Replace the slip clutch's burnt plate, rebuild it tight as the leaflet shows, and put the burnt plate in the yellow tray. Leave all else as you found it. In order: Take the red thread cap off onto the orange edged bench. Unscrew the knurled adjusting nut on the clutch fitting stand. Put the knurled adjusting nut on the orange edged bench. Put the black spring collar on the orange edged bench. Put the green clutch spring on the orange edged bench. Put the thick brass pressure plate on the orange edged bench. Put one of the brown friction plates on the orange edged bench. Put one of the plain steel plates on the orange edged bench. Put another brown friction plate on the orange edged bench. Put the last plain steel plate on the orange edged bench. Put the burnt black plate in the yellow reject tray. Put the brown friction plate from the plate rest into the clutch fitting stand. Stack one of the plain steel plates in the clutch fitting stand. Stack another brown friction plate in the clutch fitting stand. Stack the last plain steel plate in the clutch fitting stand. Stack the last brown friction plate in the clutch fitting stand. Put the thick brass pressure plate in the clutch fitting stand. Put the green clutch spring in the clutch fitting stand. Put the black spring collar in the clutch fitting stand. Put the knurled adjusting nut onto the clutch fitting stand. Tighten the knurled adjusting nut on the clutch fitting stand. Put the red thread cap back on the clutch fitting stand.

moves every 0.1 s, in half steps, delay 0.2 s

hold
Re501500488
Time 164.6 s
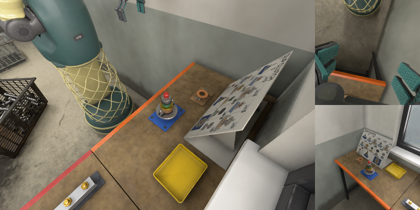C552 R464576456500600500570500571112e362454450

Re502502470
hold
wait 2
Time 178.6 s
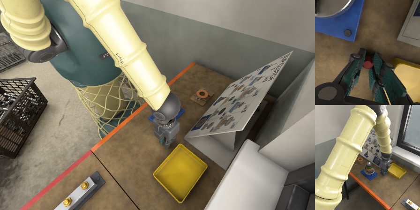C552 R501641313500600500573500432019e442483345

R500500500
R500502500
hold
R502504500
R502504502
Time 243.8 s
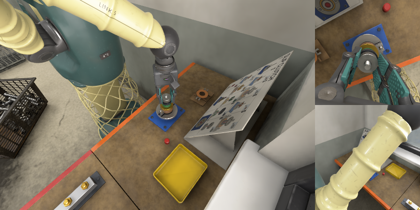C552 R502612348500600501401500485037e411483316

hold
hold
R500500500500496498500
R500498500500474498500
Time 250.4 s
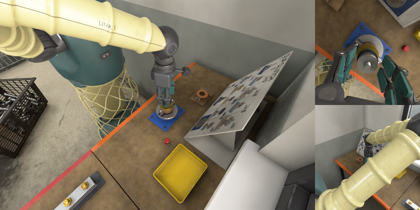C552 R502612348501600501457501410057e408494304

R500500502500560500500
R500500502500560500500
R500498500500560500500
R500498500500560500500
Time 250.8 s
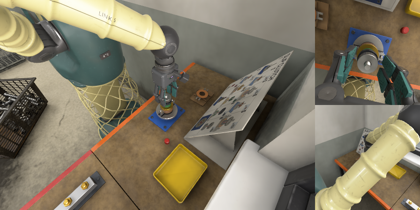C552 R502613348501600500425501434057e409488310

R500500500502560500500
R500500500502560500500
R500500500500558502500
R500498500500558502500
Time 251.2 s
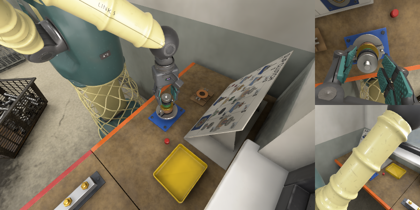C552 R502612348501600501403501475057e411482318

R502498502500560500500
R500498500500560500500
R500500500500560500500
R500500500500560500500
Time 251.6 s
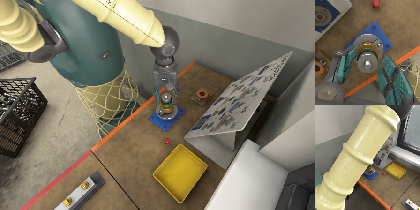C552 R502612348501600501404500527057e414474330

R500500502500560500500
R500498502500560502500
R500500502500560502500
R502500500500560500500
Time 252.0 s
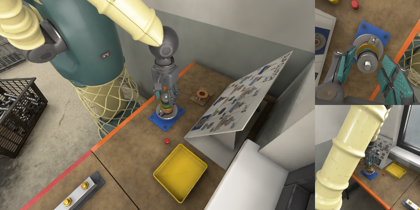C552 R502612348500600501426500567057e418469341

R500500500500558500500
R500498500500560500500
R500498500500560500500
R500500500500554500500
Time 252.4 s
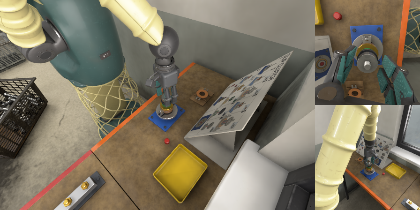C552 R502612348501600501464499593057e421465353

R500500500500532500500
hold
hold
hold
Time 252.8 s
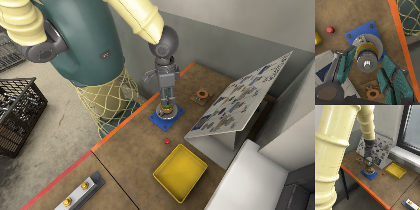C552 R503612348501600501489499599057e423464359

hold
hold
R498500500
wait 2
R500500500500500500460
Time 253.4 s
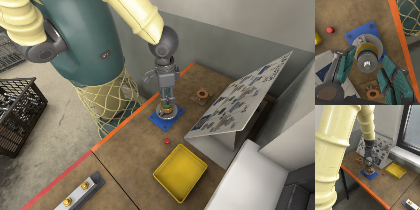C552 R502612348501600501489499599057e423464359

R500500500500500500460
R500500500500500500460
R500500502500500500460
R500500500500500500490
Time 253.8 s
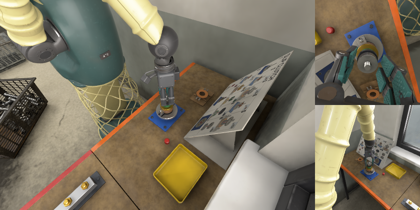C552 R502612348501600501489499599037e423464359

R500500500500500500490
R500500500500500500490
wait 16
R500500500500492500500
R500500500500464500500
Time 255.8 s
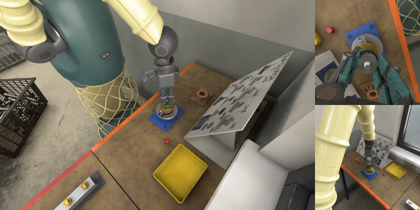C552 R502612348501600501489499599037e423464359

R500500500500438500500
R500500500500426500500
R500500500500422500500
R500500498500422500500
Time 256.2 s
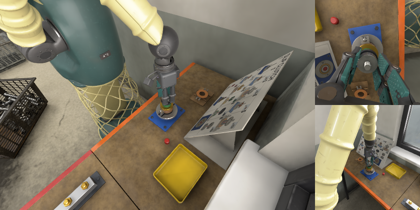C552 R502612348501600501451499587037e420466349

R500498498500422498500
R500498498500422498500
R500498500500424498500
R500498500500424498500
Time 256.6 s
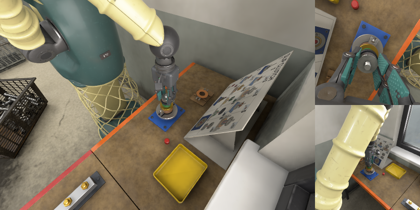C552 R502612348500600501410499544037e416472335

R500498500500422498500
R500498500500422498500
R500498500500422498500
R500498500500422498500
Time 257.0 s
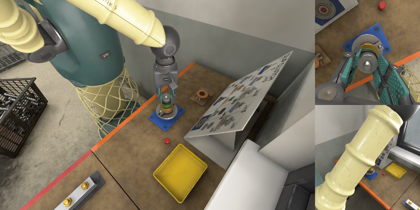C552 R502612348499600501400499493037e413477325

R500498500500422498500
R500498500500424498500
R500500500502422498500
R500500500502422498500
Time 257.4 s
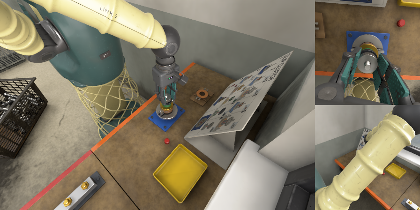C552 R503612348499600500426499433037e410487312

R500500500502422498500
R500500500502424498500
R500498502502422498500
R500498502502428498500
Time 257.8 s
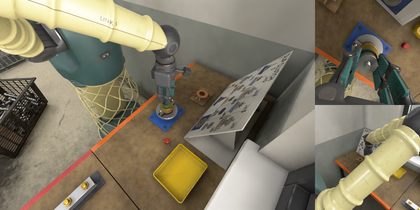C552 R503612348500600500470500405037e409493305

R500498502502456498500
hold
R500500502502498500500
hold
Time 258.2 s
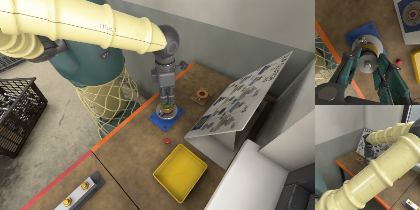C552 R503612348500600500511500401037e407499300

hold
R500500500500500500500
R500498500
hold
R500500500
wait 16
R500500500500500500520
hold
hold
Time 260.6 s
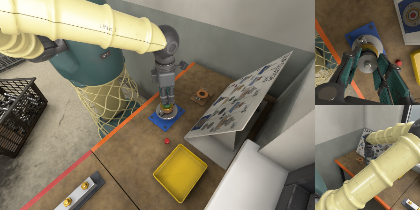C552 R503612348500600500512500401037e407499300

hold
hold
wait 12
R500500502500506500500
R500500502500528500500
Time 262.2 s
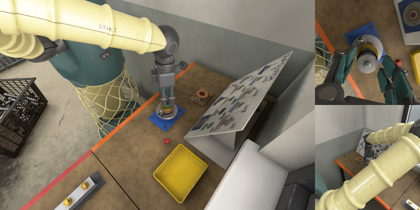C552 R503612348500600500512500401057e407499300

R500498502500550500500
R500498500500560500500
R500498500500560500500
R500500500500560500500
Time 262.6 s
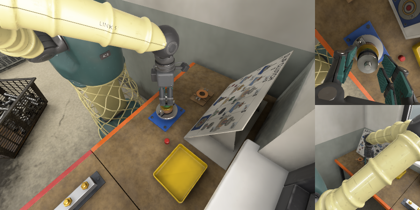C552 R502612348500600500485500401057e408494304

R500500500500560500500
R500500500500560500500
R500498500502560500500
R500498500502560502500
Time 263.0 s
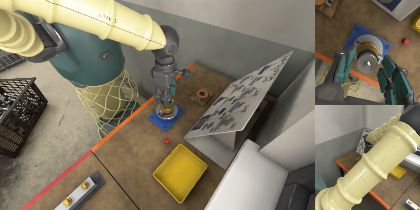C552 R502612348500600500447500415057e409489309

R500500500500560502500
R500500502500560500500
R500498502500560500500
R500498500500560500500
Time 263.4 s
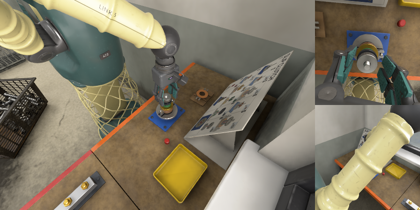C552 R502612348499600501412500453057e412481319

R502500500500558500500
R502500500500558502500
R500498502500560502500
R500500502500560500500
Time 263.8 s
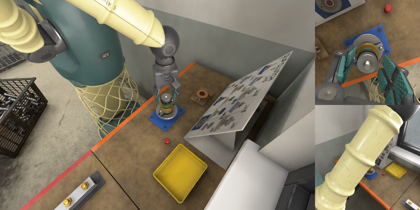C552 R503612348500600501400500497057e414475329

R498500500500560500500
R500500500500560500500
R500498500500558500500
R500500500500560500500
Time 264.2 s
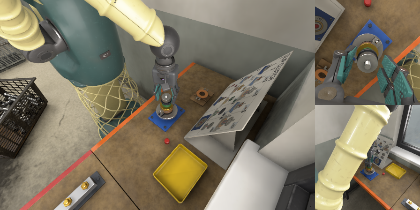C552 R502612348500600502407499538057e417471337

R500498502500560500500
R500500502500560502500
R500500500500560502500
R500500500500560500500
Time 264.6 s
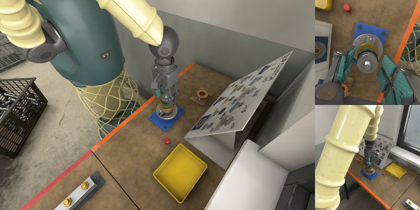C552 R502612348501600502439499579057e421466351

R500498500500558500500
R500498500500554500500
R500500500500532500500
hold
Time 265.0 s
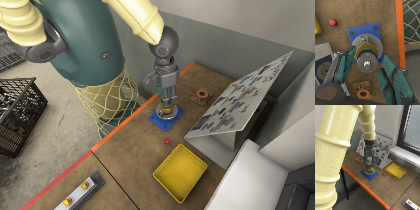C552 R502612348501600502480499598057e424464361

hold
hold
hold
hold
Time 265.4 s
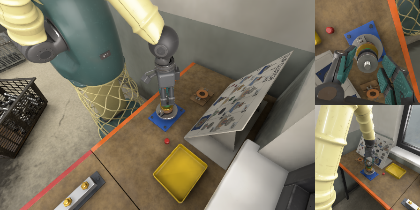C552 R502612348501600502489499599057e425463362

hold
R500500500500500500460
R500500500500500500460
R500500500500500500460
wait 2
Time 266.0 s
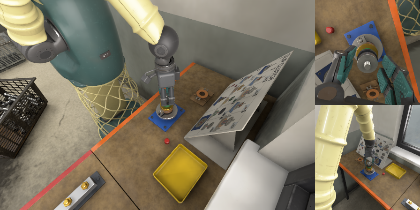C552 R502612348501600502489499599057e425464362

hold
R500500502500500500460
R500500500500500500490
R500500500500500500490
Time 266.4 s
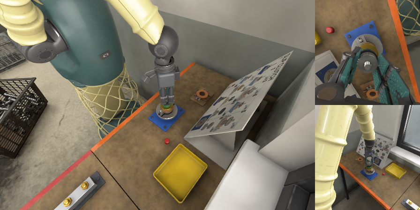C552 R502612348501600502489499599037e425464362

R500500500500500500490
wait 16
R500500500500492500500
R500500500500464500500
R500500500500436500500
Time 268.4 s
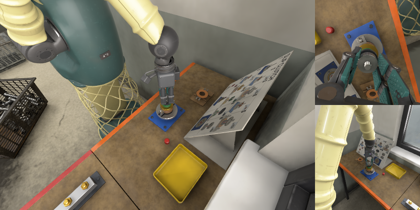C552 R502612348501600502488499599037e424464362

R500500500500424500500
R500500500500422500500
R500500498500422498500
R500500498500422498500
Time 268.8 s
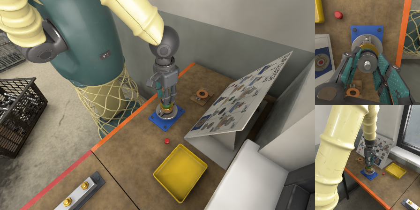C552 R502612348500600502443499582037e421466352

R500500498500422498500
R500500500500422498500
R500500500500422498500
R500500500500422498500
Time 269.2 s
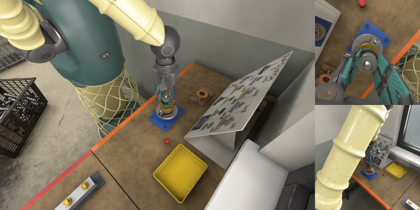C552 R502612348499600501404499529037e416472334

R500498500500424498500
R500498500500424498500
R500498500500422498500
R500498500500422498500
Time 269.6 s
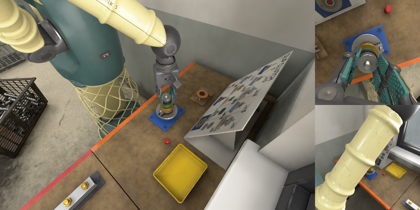C552 R503612348499600500403499477037e414477325

R500498500500422498500
R500498500502424498500
R500498500502424498500
R500500500502422498500
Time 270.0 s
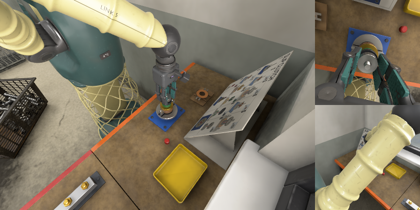C552 R503612348499600499438499422037e410487312

R500500500502422498500
R500500500502422498500
R500500502502430498500
R500500502502458498500
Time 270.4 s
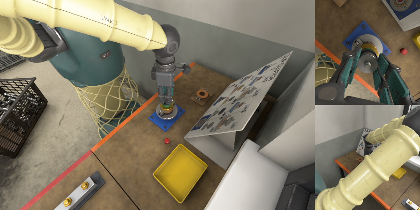C552 R503612348499600499486499401037e409493306

hold
hold
R500500500500500500500
hold
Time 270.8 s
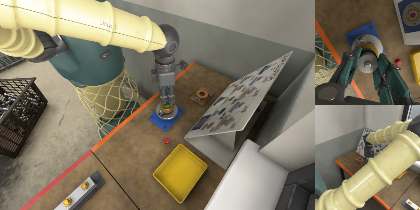C552 R502612348500600499512499401037e408497302

R500498502
R500496502
hold
R500500502
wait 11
R500500500
hold
hold
hold
hold
R500500500500500500520
hold
hold
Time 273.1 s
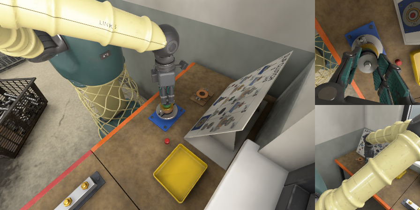C552 R502612348500600499512499401037e408497302

hold
hold
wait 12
R500500502500514500500
R500500502500538500500
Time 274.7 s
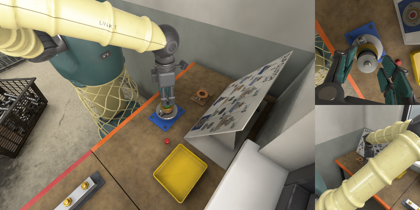C552 R502612348500600499512499401057e407497302

R500498502500554500500
R500498502500560500500
R500500500500562500500
R500500500500562500500
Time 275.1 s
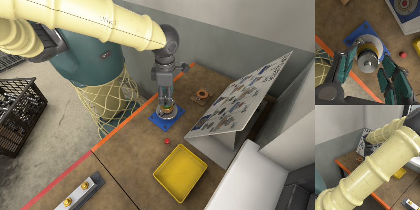C552 R502612348500600499476499403057e409491307

R502498500500560502500
R500498500502560502500
R500500500500560500500
R500500500500560500500
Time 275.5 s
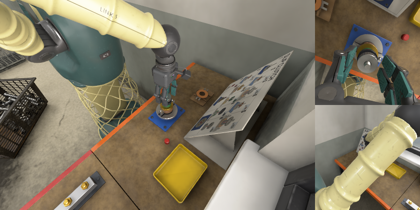C552 R503612348499600500434499425057e411485314

R500498502500558500500
R500500502500560500500
R500500500500560500500
R500498500500560500500
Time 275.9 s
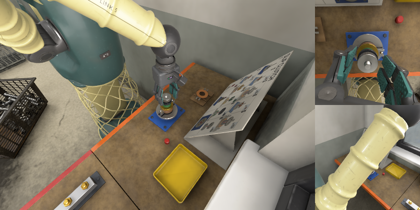C552 R502612348499600501410499457057e412480320

R500498500500560500500
R500500500500558502500
R502500502500558500500
R502500502500560500500
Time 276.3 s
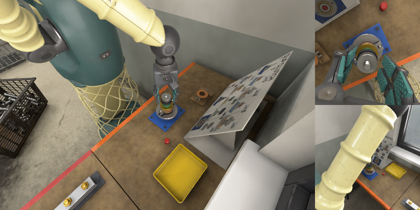C552 R502612348499600501400499508057e416473333

R500498500500560500500
R500498500500560500500
R498500500500560500500
R498500502502558502500
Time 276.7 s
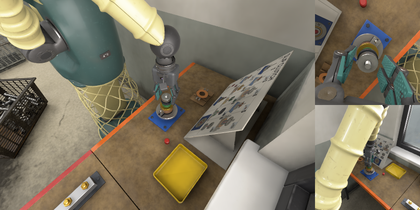C552 R503612348500600502415499552057e418468343

R500500502502558500500
R502500500500560500500
R500500500500560502500
R500498500500560500500
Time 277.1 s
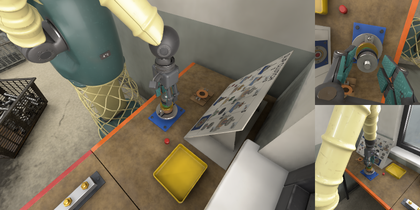C552 R502612348500600503447498585057e422465353

R500498500500560500500
R498500498500546500500
R500500500500520500500
hold
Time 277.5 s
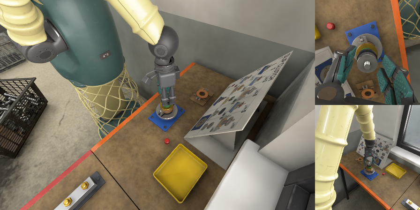C552 R502612348501600502486498599057e425463363

hold
hold
hold
hold
hold
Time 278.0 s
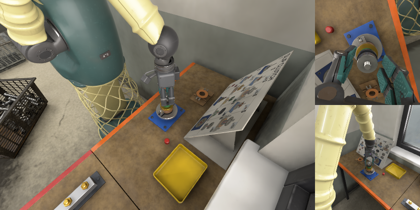C552 R502612348501600502488498599057e425463364

R500500500500500500460
R500500500500500500460
R500500500500500500460
R500500500500500500462
hold
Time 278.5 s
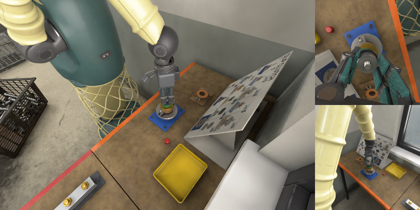C552 R502612348501600503488498599037e425463363

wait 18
R500500500500482500500
R500500500500450500500
R500500500498430500500
R500500500498422500500
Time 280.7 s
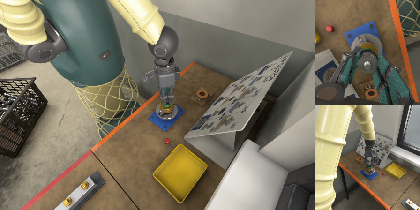C552 R502612348501600503477498597037e424464359

R500500500500422498500
R500498500500422498500
R500498500500424498500
R500498500500424498500
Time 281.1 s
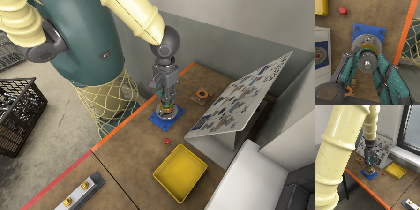C552 R502612348499600502432498573037e420466349

R500498500500422498500
R500498500500422498500
R500498500500424498500
R500498500500422498500
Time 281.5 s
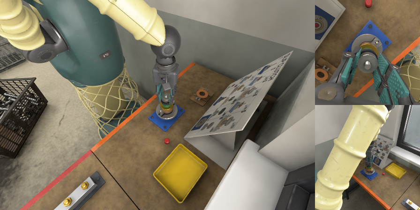C552 R502612348498600501401498515037e416473332

R500498500500422498500
R500498500500422498500
R500498500502422498500
R500498500502422498500
